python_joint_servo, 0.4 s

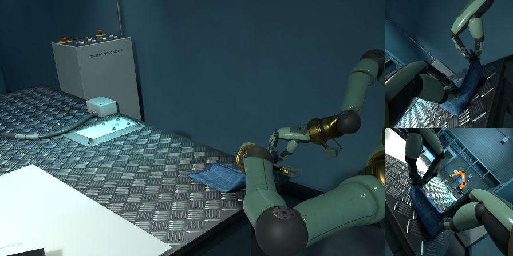R joints 123 10 69 128 38 73 -65, 387 61 885, 44 18 -88, 81 35 48, 0, tips 13 31 105, 17 44 106, 4 41 106. L joints 133 85 53 135 -102 -28 20, 388 155 886, 36 -30 -88, -68 56 -47, 0, tips 13 -32 105, 18 -43 106, 3 -42 106. Torso joints 536. Camera -163 804 1344, 70 -61 -37, -67 -74 -7
right.servo_j([2.140, 0.180, 1.212, 2.237, 0.668, 1.277, -1.139])
right.gripper.move(0.000)
right.move_thumb(0.013, 0.031, 0.105)
right.move_index(0.017, 0.044, 0.106)
right.move_middle(0.004, 0.041, 0.106)
left.servo_j([2.316, 1.482, 0.922, 2.349, -1.773, -0.489, 0.345])
left.gripper.move(0.000)
left.move_thumb(0.013, -0.032, 0.105)
left.move_index(0.018, -0.043, 0.106)
left.move_middle(0.003, -0.042, 0.106)
torso.move(0.536)

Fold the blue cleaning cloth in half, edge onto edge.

right.servo_j([2.161, 0.161, 1.213, 1.791, 1.080, 0.965, -1.585])
right.move_thumb(0.014, 0.043, 0.101)
right.move_index(0.017, 0.036, 0.103)
right.move_middle(0.004, 0.037, 0.104)
left.servo_j([2.234, 1.098, 1.053, 1.967, -1.541, -0.642, 0.333])
left.move_thumb(0.014, -0.043, 0.102)
left.move_index(0.017, -0.035, 0.102)
left.move_middle(0.003, -0.038, 0.104)
torso.move(0.537)
